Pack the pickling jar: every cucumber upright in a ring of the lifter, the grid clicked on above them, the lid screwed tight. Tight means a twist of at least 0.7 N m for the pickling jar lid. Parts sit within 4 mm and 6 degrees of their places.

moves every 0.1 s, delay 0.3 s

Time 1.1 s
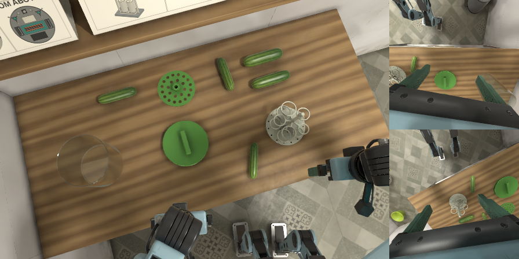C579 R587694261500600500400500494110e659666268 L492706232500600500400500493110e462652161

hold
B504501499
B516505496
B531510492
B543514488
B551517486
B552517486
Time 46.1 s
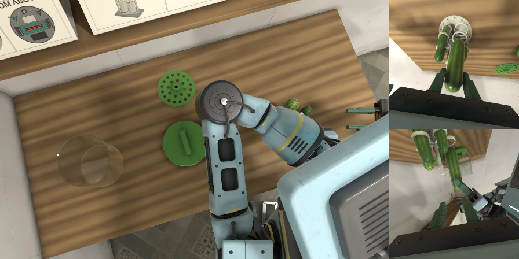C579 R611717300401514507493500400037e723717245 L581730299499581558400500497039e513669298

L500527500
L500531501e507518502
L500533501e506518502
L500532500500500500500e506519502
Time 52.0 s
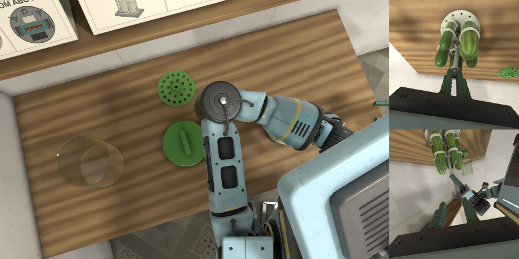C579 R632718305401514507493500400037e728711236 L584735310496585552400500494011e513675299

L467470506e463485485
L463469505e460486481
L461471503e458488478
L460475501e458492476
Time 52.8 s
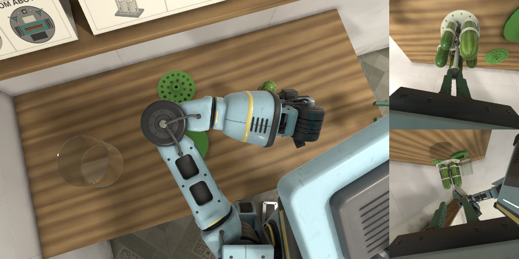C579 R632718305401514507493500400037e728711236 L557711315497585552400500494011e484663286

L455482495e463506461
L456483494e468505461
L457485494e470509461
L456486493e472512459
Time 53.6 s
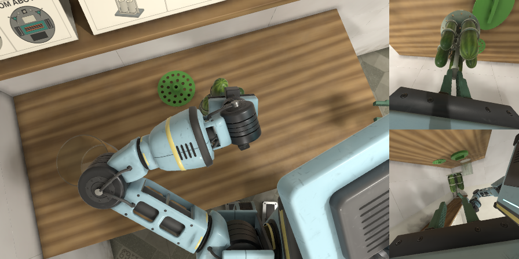C579 R632718305401514507493500400037e728711236 L521699312497585552400500494011e453668256

L456487491
L457488490
L457489490
L456490490
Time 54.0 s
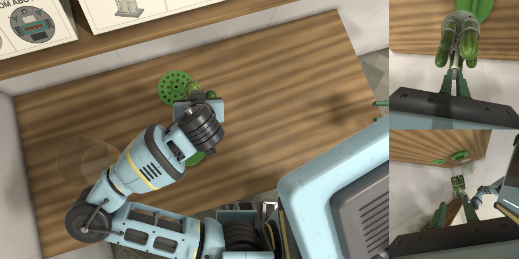C579 R632718305401514507493500400037e728711236 L499693308497585553400500494011e444675238

L455491488
L456491486
L457492485e499514476
L456493485e500514479
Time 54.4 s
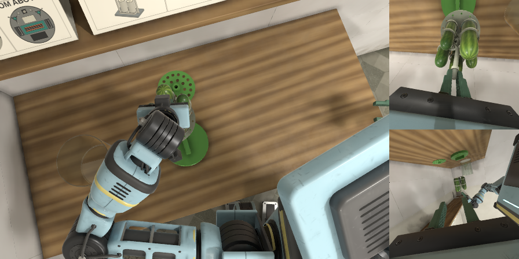C579 R632718305401514507493500400037e728711236 L479690304497585553400500494011e441681224

L456493484e501512480
L457492484e502510483
L457494484e503509486
L457495484e502509489
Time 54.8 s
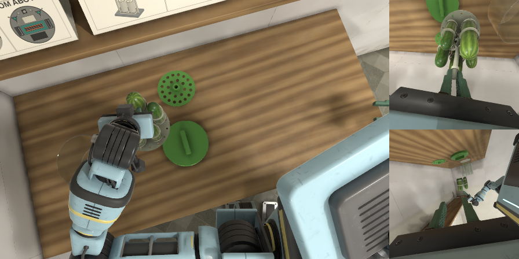C579 R632718305401514507493500400037e728712236 L460687298497585552400500494011e441687213

L457494483
L458495481
L460495479
L464497479
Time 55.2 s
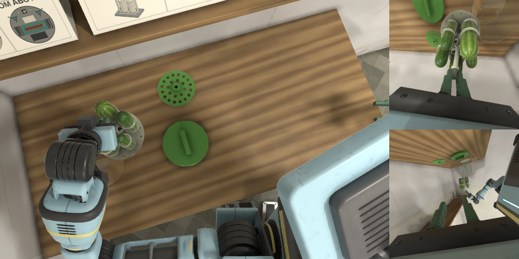C579 R632718305401514507493500400037e728711236 L441686291497585553400500494011e442691206

L467499479
L473501480
L480502481
L487502483
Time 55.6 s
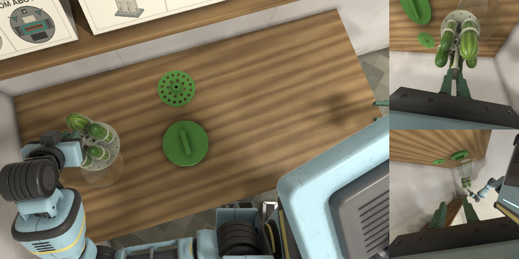C579 R632718305401514507493500400037e728711236 L423685283497585553400500494011e442693202

L491502485e502501488
L496500491e502499491
Le500500496
hold
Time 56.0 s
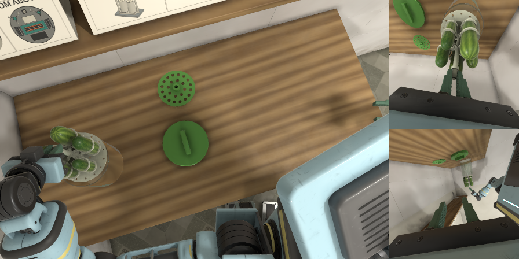C579 R632718305401514507493500400037e728711236 L415687275497585553400500494011e443695199

hold
hold
hold
L501497499
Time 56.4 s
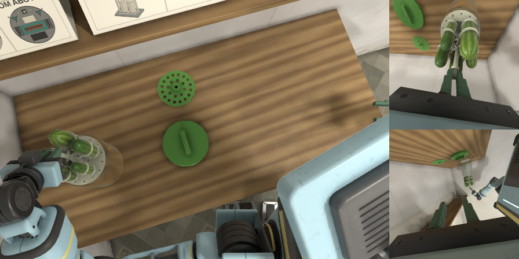C579 R632718305401514507493500400037e728711236 L414688274497585553400500494011e444694196

L501496499
hold
L501497499
hold
hold
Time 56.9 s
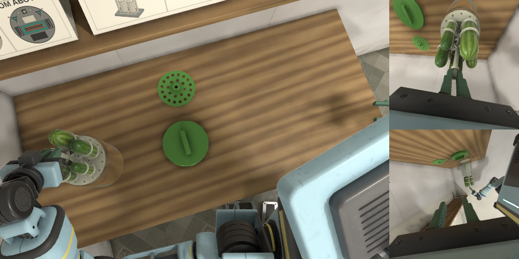C579 R632718305401514507493500400037e728711236 L414687274497585553400500494011e444694196

L502501499
L502505499
L502505499
L501504499
L501505500
